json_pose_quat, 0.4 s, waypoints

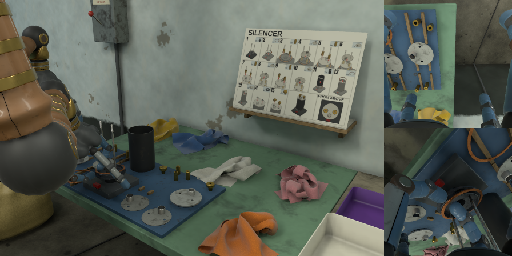R 476 10 72, 37 0 -93, 93 0 37, 13, tips 0 -15 162, 137 0 164, 0 18 163, -137 0 165. L 517 331 168, 0 0 -100, -70 72 0, 195, tips 0 110 179, 110 0 179, 0 -110 179, -110 0 179. Base. Camera -64 -776 540, 74 58 -33, 61 -79 0
{"right": {"position": [0.476, 0.010, 0.072], "rotation": [0.135, 0.696, 0.693, 0.133], "gripper": 0.013, "thumb": [0.000, -0.015, 0.162], "index": [0.137, 0.000, 0.164], "middle": [0.000, 0.018, 0.163], "ring": [-0.137, 0.000, 0.165]}, "left": {"position": [0.517, 0.331, 0.168], "rotation": [0.000, -0.376, 0.927, -0.002], "gripper": 0.195, "thumb": [0.000, 0.110, 0.179], "index": [0.110, 0.000, 0.179], "middle": [0.000, -0.110, 0.179], "ring": [-0.110, 0.000, 0.179]}, "base": [0.000, 0.000, 0.000]}

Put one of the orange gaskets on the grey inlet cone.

{"right": {"position": [0.476, 0.010, 0.077], "gripper": 0.012, "index": [0.146, 0.000, 0.157], "middle": [0.000, 0.016, 0.163], "ring": [-0.145, 0.000, 0.158]}, "left": {"position": [0.517, 0.331, 0.169]}}
